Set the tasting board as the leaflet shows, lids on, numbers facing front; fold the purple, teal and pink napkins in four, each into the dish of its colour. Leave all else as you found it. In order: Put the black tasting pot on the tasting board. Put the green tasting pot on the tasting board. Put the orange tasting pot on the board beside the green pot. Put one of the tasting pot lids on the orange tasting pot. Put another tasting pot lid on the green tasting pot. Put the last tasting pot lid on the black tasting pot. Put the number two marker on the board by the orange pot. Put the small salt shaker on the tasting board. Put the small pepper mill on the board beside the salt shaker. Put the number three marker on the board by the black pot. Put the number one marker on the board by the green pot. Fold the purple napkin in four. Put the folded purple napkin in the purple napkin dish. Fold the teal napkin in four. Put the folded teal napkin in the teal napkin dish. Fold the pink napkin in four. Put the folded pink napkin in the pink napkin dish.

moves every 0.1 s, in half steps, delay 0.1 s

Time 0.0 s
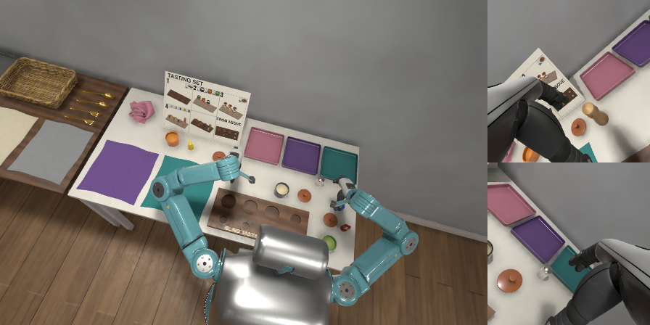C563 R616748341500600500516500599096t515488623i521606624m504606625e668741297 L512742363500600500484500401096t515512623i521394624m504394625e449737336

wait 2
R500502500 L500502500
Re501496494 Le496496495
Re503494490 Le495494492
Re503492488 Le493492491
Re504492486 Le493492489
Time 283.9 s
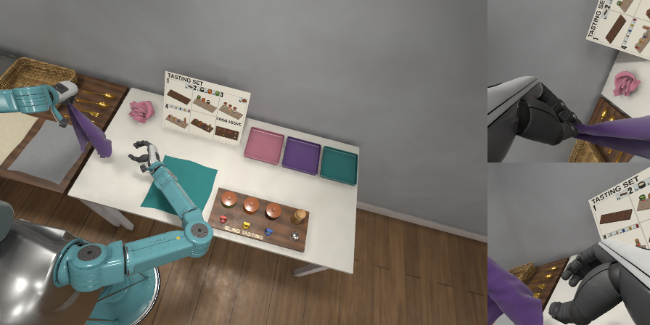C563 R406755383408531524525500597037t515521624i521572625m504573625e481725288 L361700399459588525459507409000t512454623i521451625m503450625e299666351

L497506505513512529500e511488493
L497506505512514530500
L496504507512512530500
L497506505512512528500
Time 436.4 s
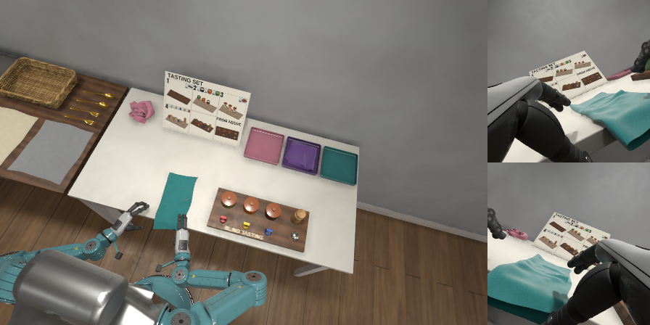C563 R454801314472571564520439576089t515497626i521601626m504601626e532763254 L415802325557570543480563425092t515507625i521400626m504399626e311781270

R505536491513498501500t500497499i500500499m500499500 L533520475510502494500t500499500i500500499m500501500e528526480
R502534492512498500500t500499500i500501500 L532518477508502495500t500497501i500499500e528524477
R502526492510498499500t500505501i500499500m500497500 L525516482505502496500t500502499i500500499
R501516494507498500500t500499499i500501499m500499500 L517510487505502496500t500501500i500502500m500501500
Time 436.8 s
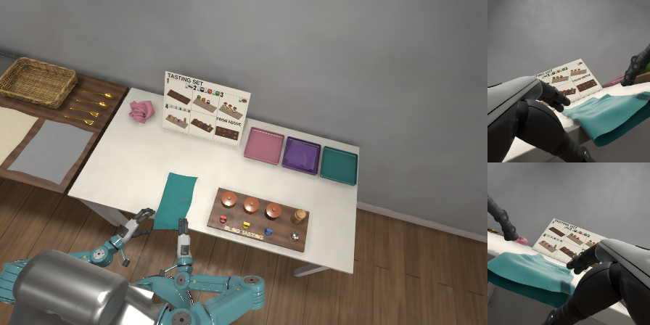C563 R455808312471565570519432571089t515495625i521598626m504600625e531767251 L422806320560565546481568429089t515504625i521399626m504401626e317787265

R501510498t500502500m500498500 L509506493t500496501i500506501m500503500
Rt500508501i500499500m500496500 Lt500502499i500499500m500500499
R500500500t500497499i500504498m500501500 Lm500499500
Rt500501500i500506499m500500501
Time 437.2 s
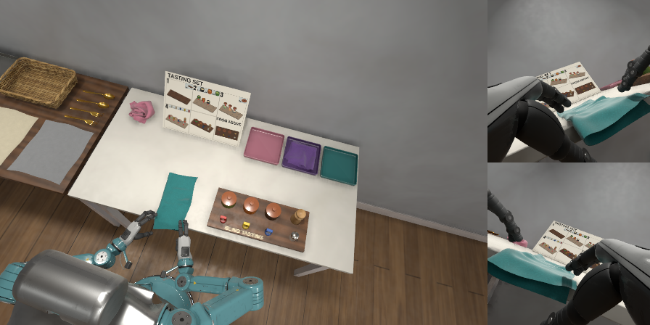C563 R455810312470564571518431570079t515501626i521593628m504596625e530768250 L424807319561563547482569430086t515503625i521402626m504402625e319789263

Rt500493499i500507498m500503500
Rt500496499
Ri500501499
L499500502
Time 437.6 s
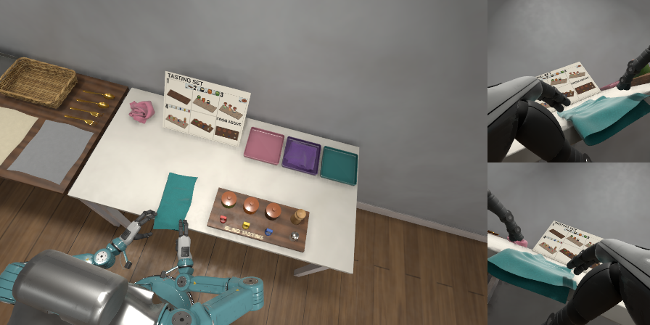C563 R455810312470564571518431570089t515495625i521599626m504599625e530768250 L424807319561563547482569430091t515506624i521401626m504401625e319788263

hold
hold
R499500502
R497500505
R491500511
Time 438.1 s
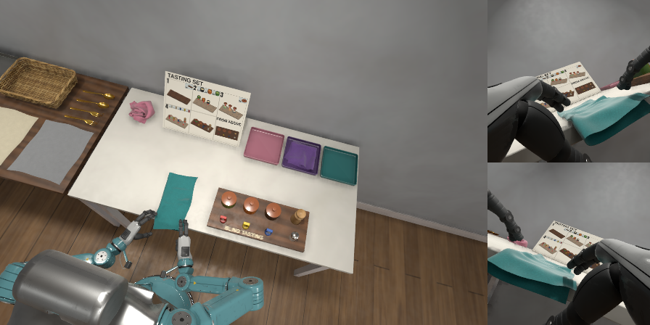C563 R455810312470564571518431570090t515494624i521599626m504599625e530768250 L424807319561563547482569430091t515506624i521401626m504401625e319788263

R484498516e488504521
R480498518
R484502516
R487504513
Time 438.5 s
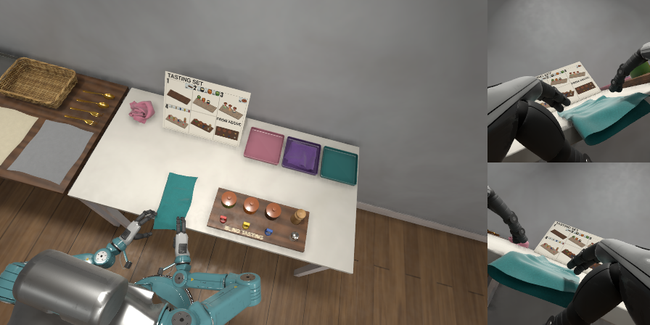C563 R452810315470564571518431570090t515494624i521599626m504599625e528769253 L424807319561563547482569430091t515506624i521401626m504401625e319789263

R493506508
R498510503
R500512500
R500510500
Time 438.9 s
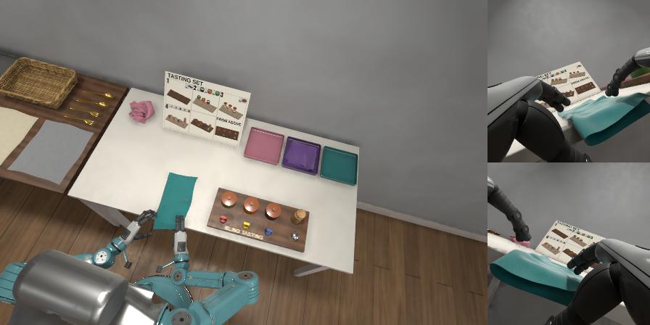C563 R451811317471564571518431570090t515494624i521599626m504599625e526770254 L424807319561563547482569430091t515506624i521401626m504401625e318789263

hold
R500502500
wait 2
R499500495
R498500492
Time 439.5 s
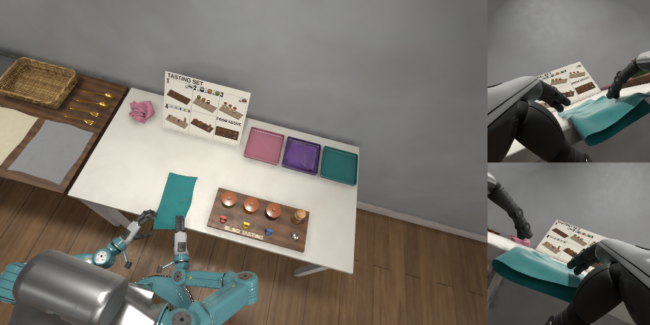C563 R450812317470564571518431570090t515494624i521599626m504599625e526770254 L424807319561563547482569430091t515506624i521401626m504401625e318789263

R497500489
R495500488
R495500488
R495500488
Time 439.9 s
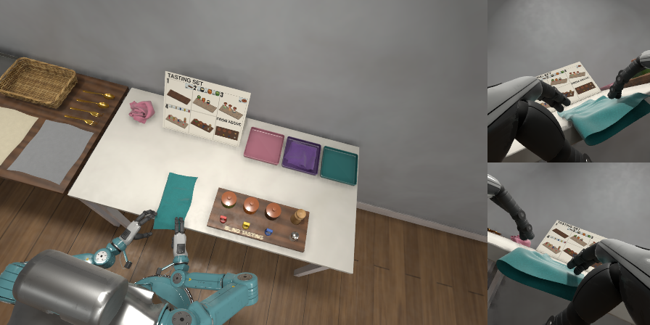C563 R450812314471564571518431570090t515494624i521599626m504599625e526771253 L424807319561563547482569430091t515506624i521401626m504401625e318789263

R495500488
R494500490
hold
hold
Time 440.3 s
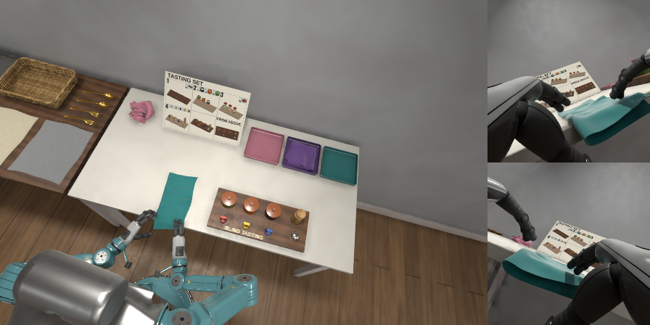C563 R449812312470564571518431570090t515494624i521599626m504599625e525772252 L424807319561563547482569430091t515506624i521401626m504401625e318789263

hold
R502496504e502494508
R504494509
R507494516
